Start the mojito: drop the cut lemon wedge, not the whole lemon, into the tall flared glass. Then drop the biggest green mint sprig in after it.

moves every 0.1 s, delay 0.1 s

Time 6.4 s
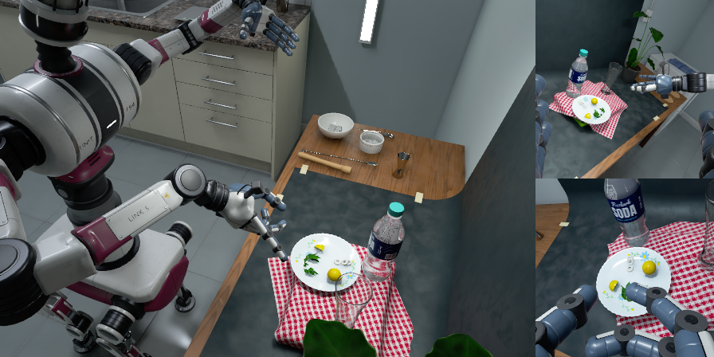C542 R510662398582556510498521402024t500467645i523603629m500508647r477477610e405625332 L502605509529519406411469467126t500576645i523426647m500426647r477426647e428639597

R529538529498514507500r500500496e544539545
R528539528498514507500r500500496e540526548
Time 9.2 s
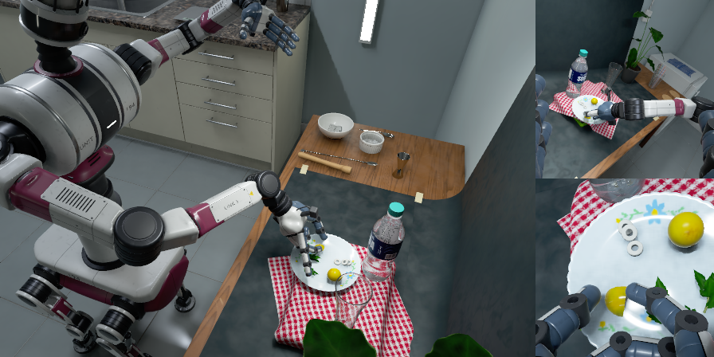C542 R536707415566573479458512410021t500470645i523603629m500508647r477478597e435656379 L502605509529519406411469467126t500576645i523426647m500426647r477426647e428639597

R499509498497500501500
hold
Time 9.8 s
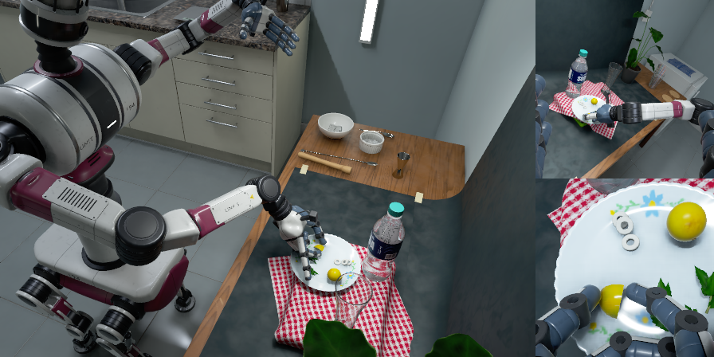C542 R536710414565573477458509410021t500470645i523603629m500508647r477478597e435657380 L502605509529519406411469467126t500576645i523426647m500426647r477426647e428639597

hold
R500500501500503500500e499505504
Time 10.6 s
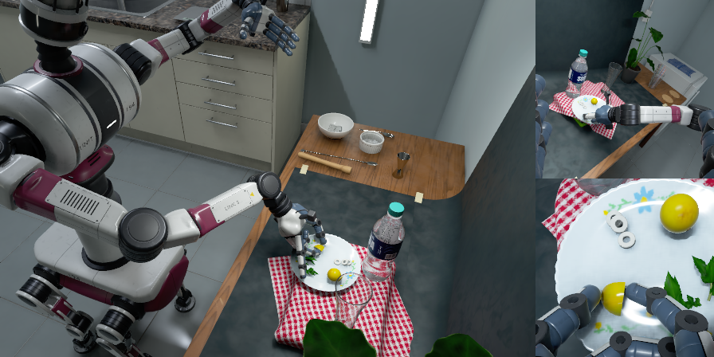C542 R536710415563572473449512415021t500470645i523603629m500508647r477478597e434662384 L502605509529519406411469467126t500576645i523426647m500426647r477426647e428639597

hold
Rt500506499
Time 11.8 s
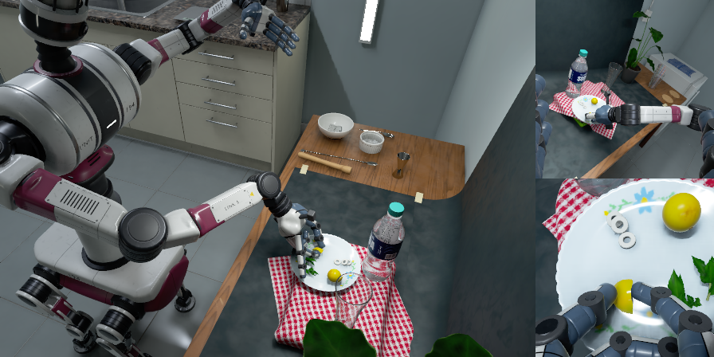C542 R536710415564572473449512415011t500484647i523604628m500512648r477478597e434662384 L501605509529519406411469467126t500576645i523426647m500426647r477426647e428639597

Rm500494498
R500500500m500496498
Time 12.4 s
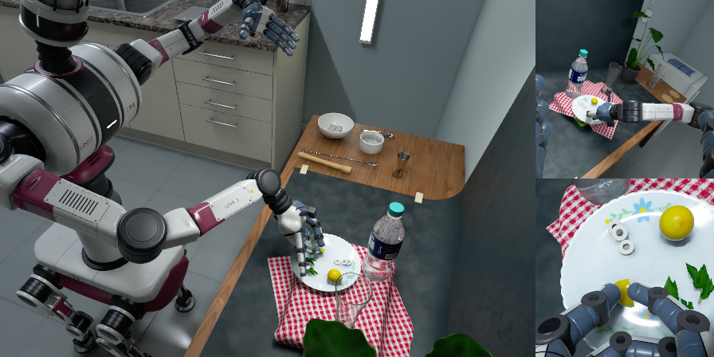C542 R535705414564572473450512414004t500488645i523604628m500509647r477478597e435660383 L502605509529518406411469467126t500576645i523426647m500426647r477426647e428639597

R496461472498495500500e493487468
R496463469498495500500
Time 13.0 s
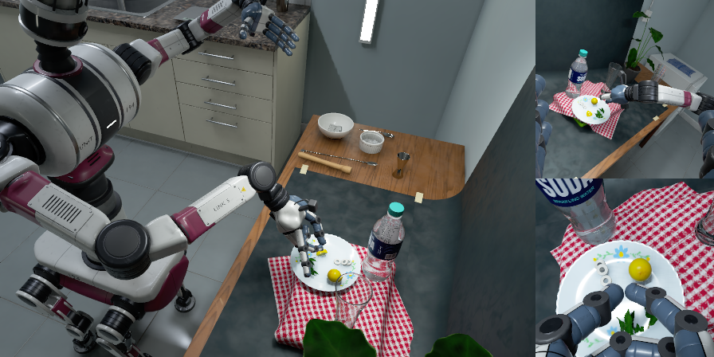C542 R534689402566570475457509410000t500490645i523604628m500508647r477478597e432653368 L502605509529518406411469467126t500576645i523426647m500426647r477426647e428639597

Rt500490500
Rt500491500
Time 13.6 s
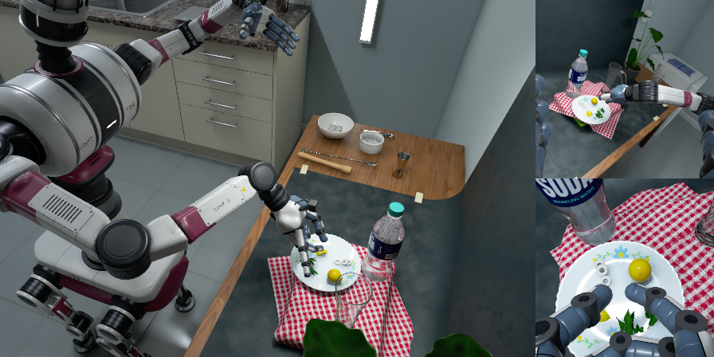C542 R534689402566570475457509410012t500478645i523604628m500508647r477478597e432653368 L502605509529519406411469467126t500576645i523426647m500426647r477426647e428639597

Rt500491500
hold
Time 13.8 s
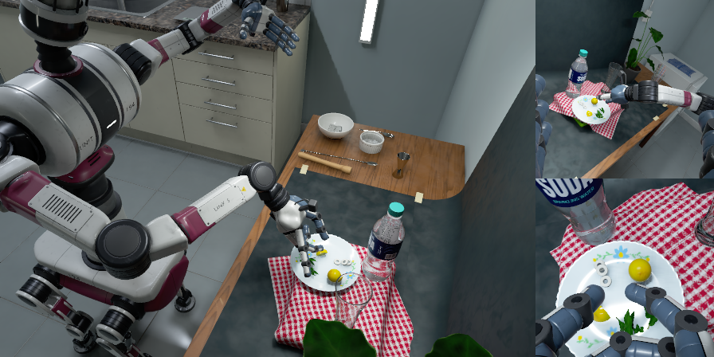C542 R534689402566570475457509410019t500472645i523604628m500508647r477478597e432653368 L502605509529519406411469467126t500576645i523426647m500426647r477426647e428639597

hold
hold
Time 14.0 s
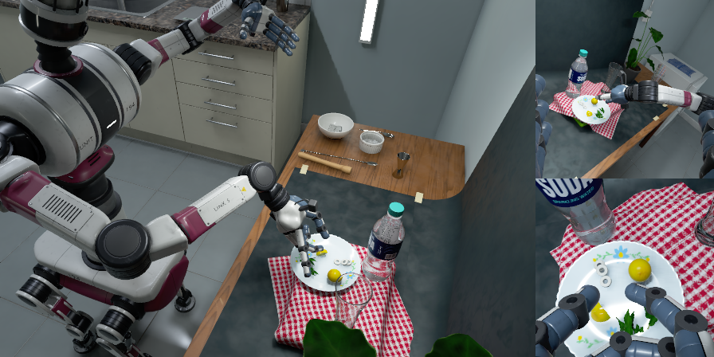C542 R534689402566570475457509410022t500468645i523604628m500508647r477478597e432653368 L502605509529519406411469467126t500576645i523426647m500426647r477426647e428639597

hold
R500502501500493502500
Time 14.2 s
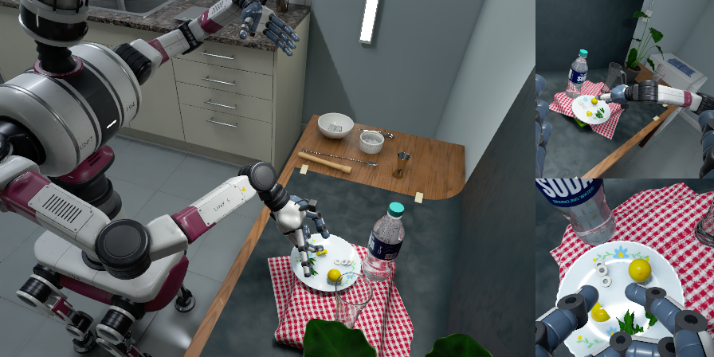C542 R534689402566570475457509410023t500468645i523604628m500508647r477478597e432653368 L502605509529519406411469467126t500576645i523426647m500426647r477426647e428639597

R500504502499486504500
R500505502499483505500
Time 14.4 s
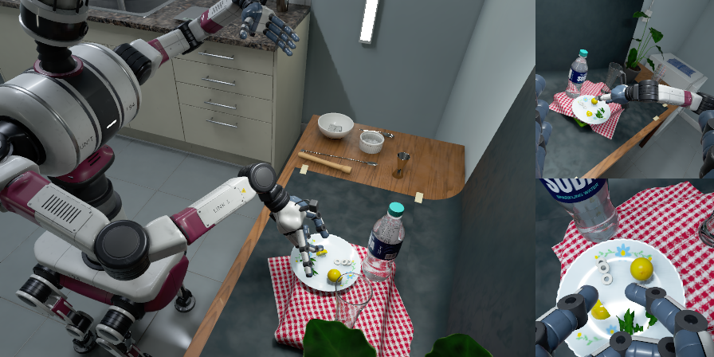C542 R534690402567572479463508408023t500468645i523604628m500508647r477478597e431653368 L502605509529518406411469467126t500576645i523426647m500426647r477426647e428639597

R500505503499483505500
R500505503499483505500
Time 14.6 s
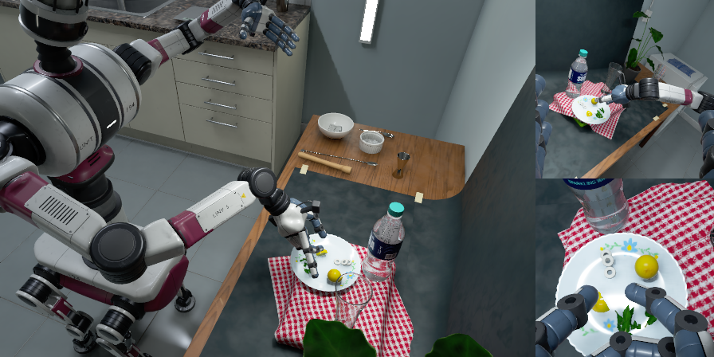C542 R534691403566574487474506404023t500468645i523604628m500508647r477478597e431652365 L502605509529519406411469467126t500576645i523426647m500426647r477426647e428639597

R500505503499482505500e497499494
R500505503499482505500e498500496
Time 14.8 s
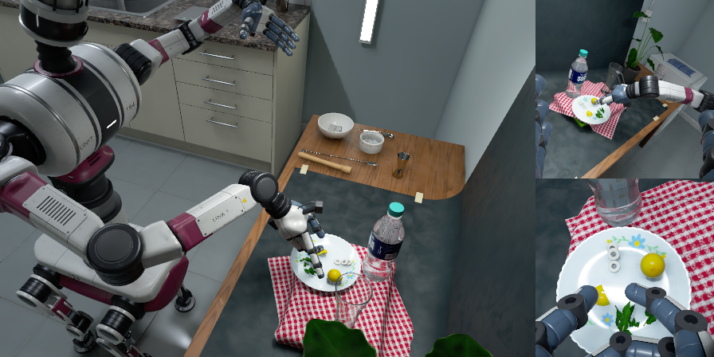C542 R534692404565576494486504401023t500468645i523604628m500508647r477478597e430651364 L502605509529518406411469467126t500576645i523426647m500426647r477426647e428639597

R500505503499483506500e500498498
R500504503499483506500e501496500
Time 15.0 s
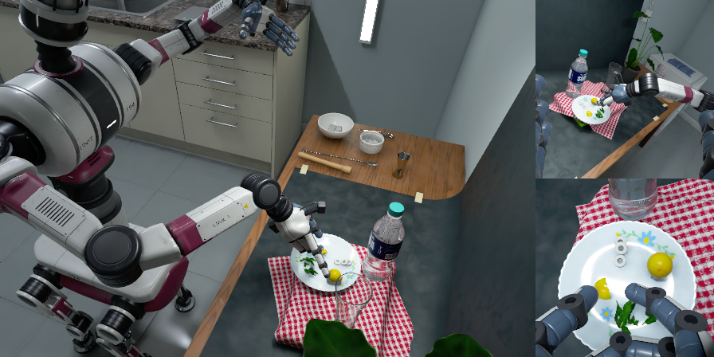C542 R534693405562579502499503400023t500468645i523604628m500508647r477478597e430651363 L502605509529519406411469467126t500576645i523426647m500426647r477426647e428639597

R500504503499483505500
R500504503499483505500
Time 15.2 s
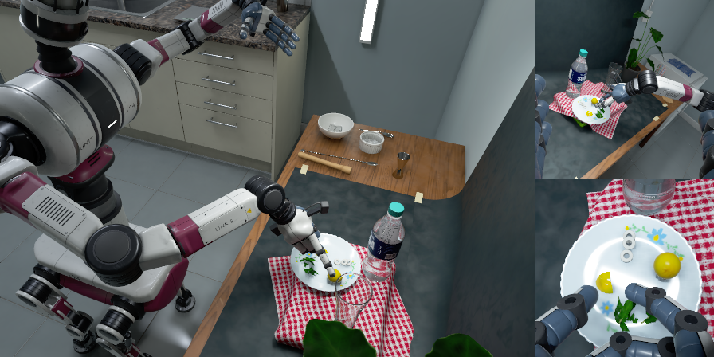C542 R534694405558581508512502401023t500468645i523604628m500508647r477478597e430650363 L502605509529518406411469467126t500576645i523426647m500426647r477426647e428639597

R501505503499482505500
R501505504499482505500
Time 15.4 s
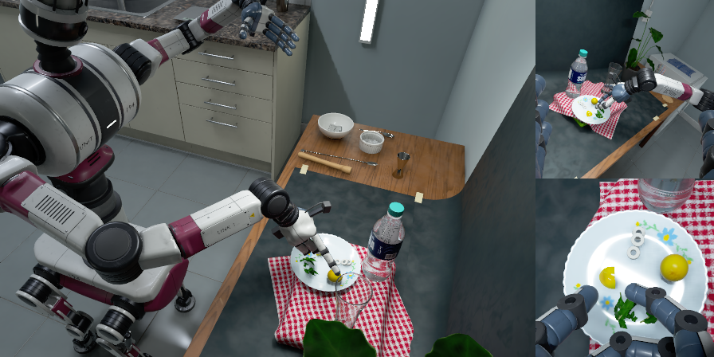C542 R533695406553583515524502403023t500468645i523604628m500508647r477478597e430649363 L501605509529519406411469467126t500576645i523426647m500426647r477426647e428639597

R500505504499484505500
R500503502499490503500
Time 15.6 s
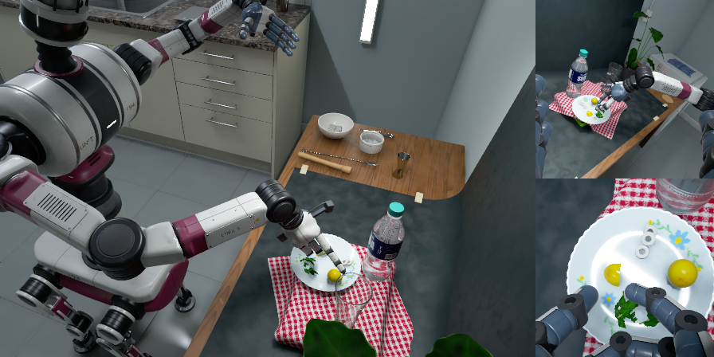C542 R534696407548585521536502407023t500468645i523604628m500508647r477478597e432648365 L502605509529519406411469467126t500576645i523426647m500426647r477426647e428639597

hold
hold
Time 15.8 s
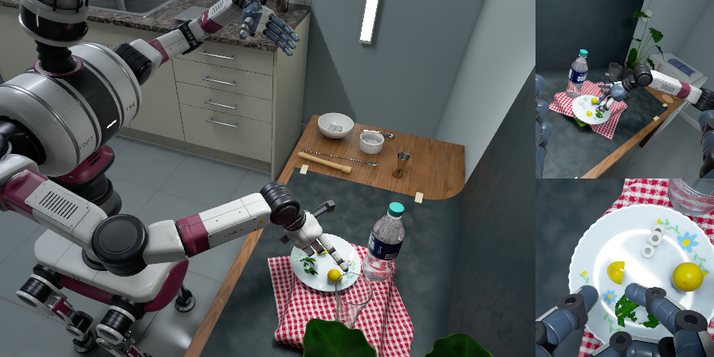C542 R534697408545586523542502409023t500468645i523604628m500508647r477478597e433648367 L502605509529519406411469467126t500576645i523426647m500426647r477426647e428639597

hold
R506508503501500499500
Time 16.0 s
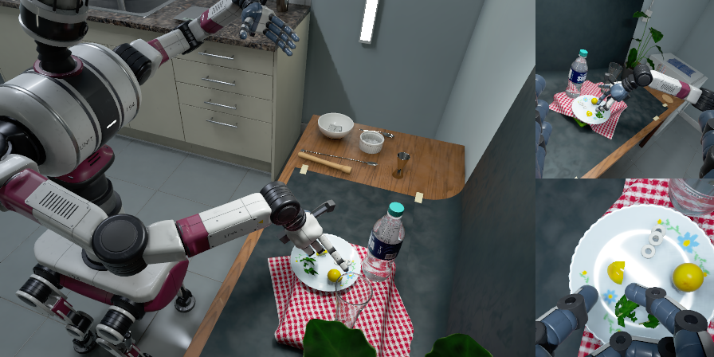C542 R534697408545586523542502409023t500468645i523604628m500508647r477478597e433648367 L502605509529519406411469467126t500576645i523426647m500426647r477426647e428639597

R512516506501499498500
R514521507501499497500e505512518
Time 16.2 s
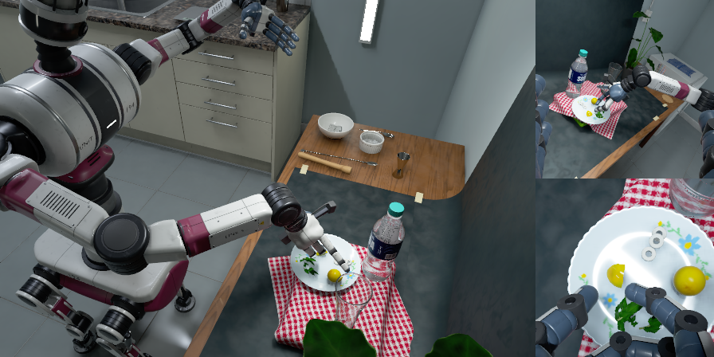C542 R535699408546586524542503409023t500468645i523604628m500508647r477478597e433648368 L501605509529519406411469467126t500576645i523426647m500426647r477426647e428639597

R511521505e503513516
R506519503500500498500
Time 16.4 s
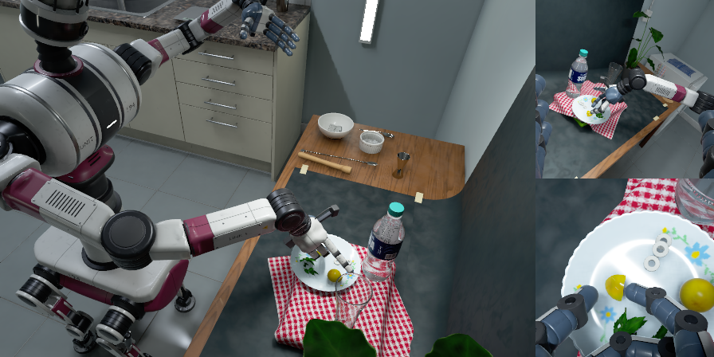C542 R538703410547585525543502410023t500468645i523604628m500508647r477478597e434650372 L502605509529519406411469467126t500576645i523426647m500426647r477426647e428639597

R504517502
R502513501
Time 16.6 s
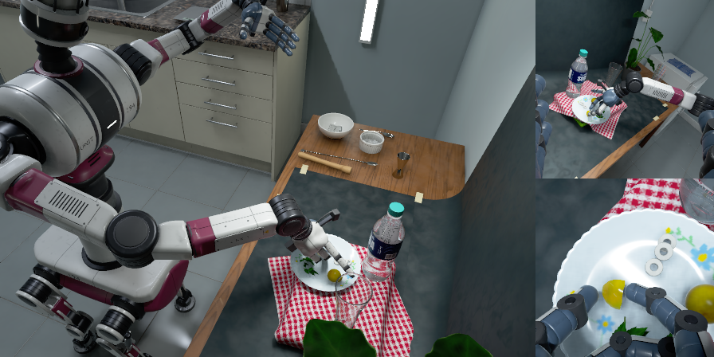C542 R539707410548584525543502410023t500468645i523604628m500508647r477478597e435653374 L502605509529519406411469467126t500576645i523426647m500426647r477426647e428639597

R500509500
R499505500
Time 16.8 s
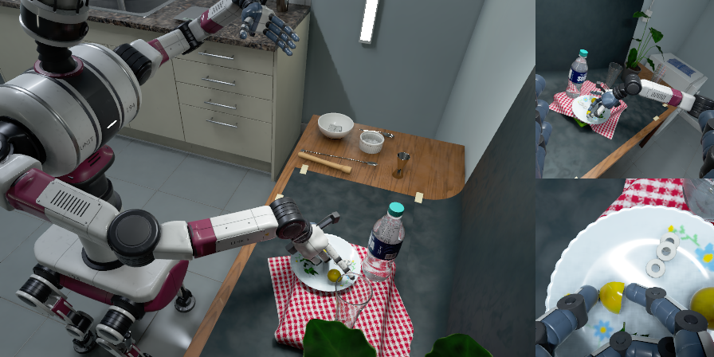C542 R540710410548584524543502410023t500468645i523604628m500508647r477478597e435654376 L502605509529519406411469467126t500576645i523426647m500426647r477426647e428639597

R500502500
hold
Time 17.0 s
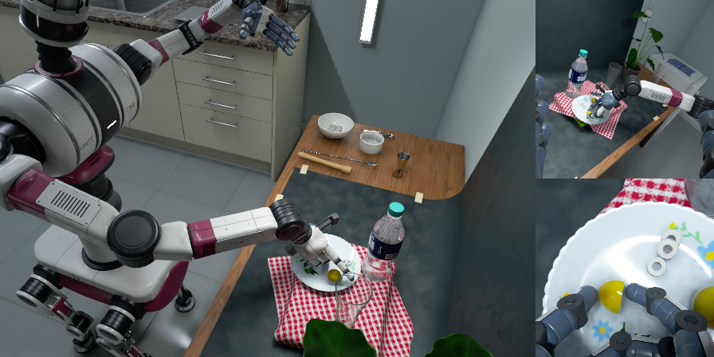C542 R539710410548584524543502410023t500468645i523604628m500508647r477478597e435654376 L502605509529519406411469467126t500576645i523426647m500426647r477426647e428639597

hold
Rt500499500
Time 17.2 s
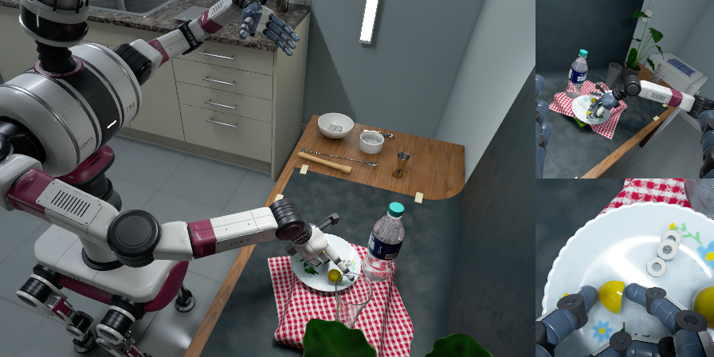C542 R539710410548584524543502410023t500468645i523604628m500508647r477478597e435654376 L502605509529519406411469467126t500576645i523426647m500426647r477426647e428639597

hold
Rt500498500
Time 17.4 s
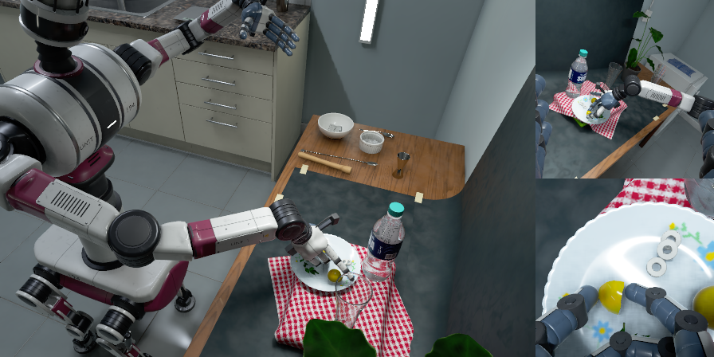C542 R539710410548584524543502410023t500468645i523604628m500508647r477478597e435654376 L502605509529519406411469467126t500576645i523426647m500426647r477426647e428639597

Rt500502500
Rt500509502
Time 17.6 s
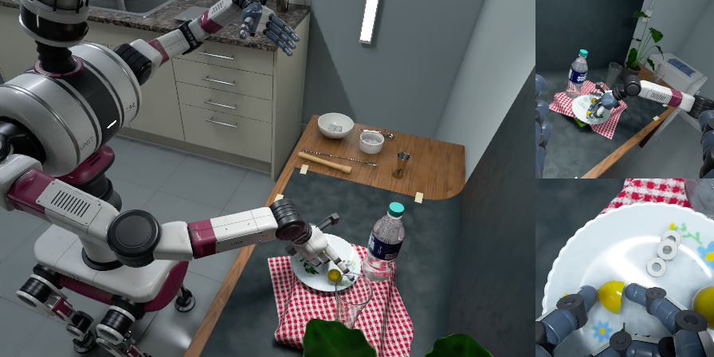C542 R540710410548584524543502410023t500467645i523604628m500508647r477478597e435654376 L502605509529519406411469467126t500576645i523426647m500426647r477426647e428639597

hold
hold
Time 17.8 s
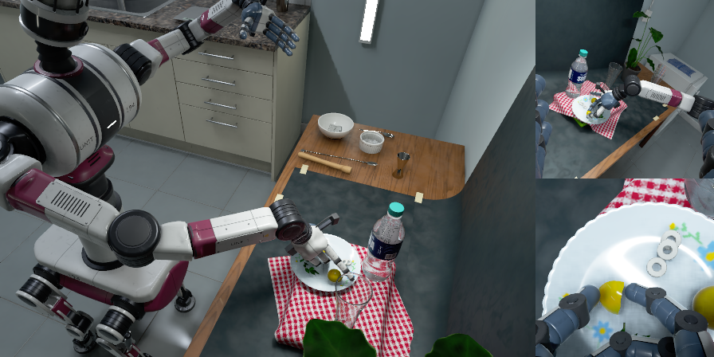C542 R539710410548584524543502410020t500471646i523604628m500508647r477478597e435654376 L502605509529519406411469467126t500576645i523426647m500426647r477426647e428639597

hold
hold
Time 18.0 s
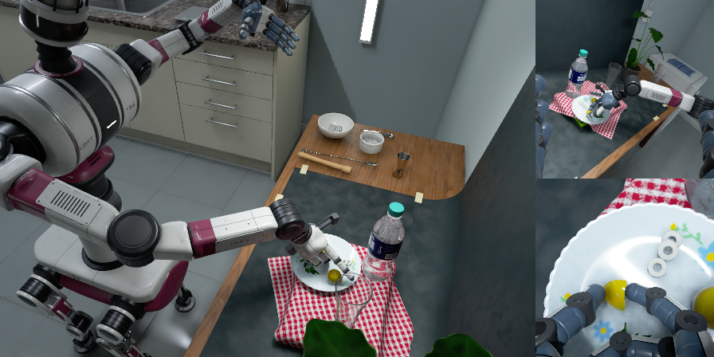C542 R539710411548584525543502410016t500474647i523604628m500508647r477478597e435654376 L501605509529518406411469467126t500576645i523426647m500426647r477426647e428639597

hold
hold
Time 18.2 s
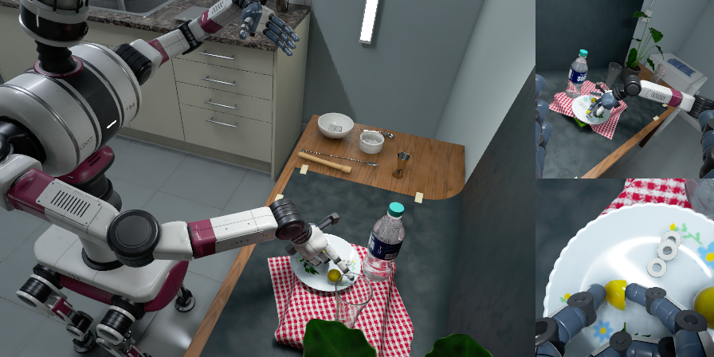C542 R539710411548584525543502410016t500475647i523604628m500508647r477478597e435654376 L501605509529519406411469467126t500576645i523426647m500426647r477426647e428639597

hold
hold
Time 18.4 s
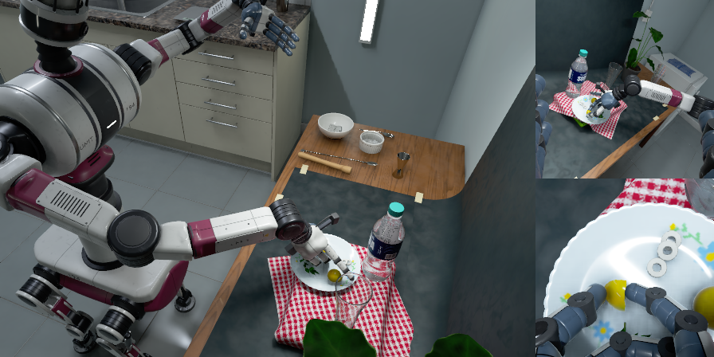C542 R539710411548584525543502410016t500475647i523604628m500508647r477478597e435654376 L501605509529519406411469467126t500576645i523426647m500426647r477426647e428639597

R500501499503500502500
R501501499506500503500
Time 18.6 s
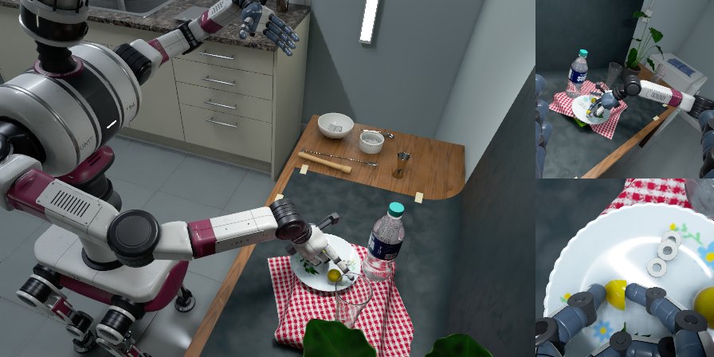C542 R539710411548584525543502410016t500475647i523604628m500508647r477478597e435654376 L501605509529519406411469467126t500576645i523426647m500426647r477426647e428639597

R501502499
hold
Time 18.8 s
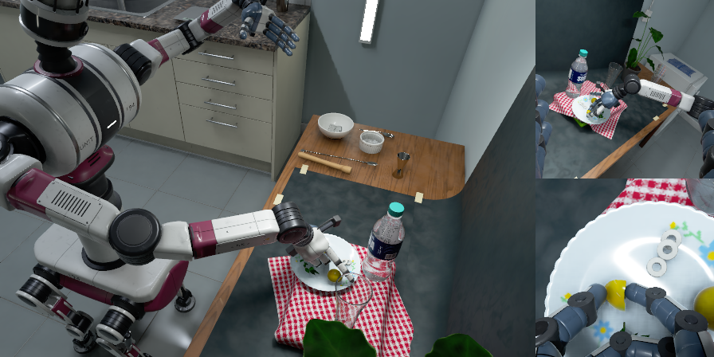C542 R540710410546584529543508410015t500475647i523604628m500508647r477478597e435654377 L502605509529519406411469467126t500576645i523426647m500426647r477426647e428639597

hold
Rm500501500
